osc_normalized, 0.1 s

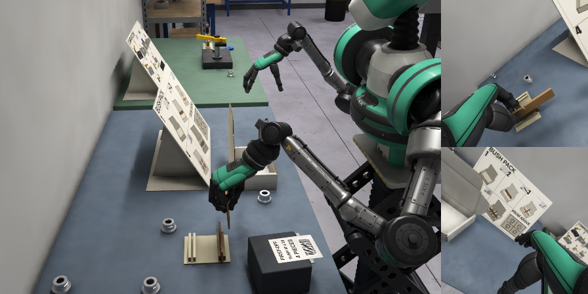R 306 -394 188, 0 0 -100, 100 0 0, 96, tips 15 -12 123, 21 106 124, 4 106 125, -13 107 122, -28 104 102. L 480 188 114, 1 0 -100, -100 1 -1, 0, tips 15 -40 124, 23 -54 125, 6 -54 125, -10 -41 57, -22 -41 51. Base. Camera 548 1037 717, -5 -88 -47, -100 6 -1

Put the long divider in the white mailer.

[0.000, 0.000, 0.000, 0.000, 0.000, 0.000, -1.00, 0.000, 0.000, 0.000, 0.000, 0.000, 0.000, 0.000, 0.000, 0.000, 0.000, 0.000, 0.000, 0.000, 0.000, 0.000, -0.109, -0.092, 0.018, 0.000, 0.000, 0.000, 1.00, 0.000, 0.000, 0.000, 0.000, 0.000, 0.000, 0.000, 0.000, 0.000, 0.000, 0.000, 0.000, 0.000, 0.000, 0.000, 0.000, 0.000, 0.000]
